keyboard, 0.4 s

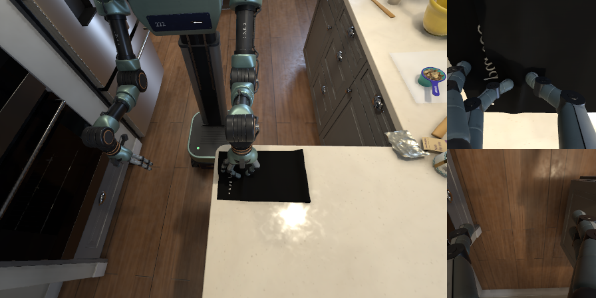R -458 757 345, 0 100 0, 100 0 -6, 126, tips 0 -75 146, 12 74 147, -12 74 147. L 14 652 256, 4 99 -12, 100 -4 -5, 43, tips 0 14 146, 12 -74 147, -12 -18 147. Camera 1586, -8 88 47, 100 9 0

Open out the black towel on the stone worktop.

L> f2 j1 x1
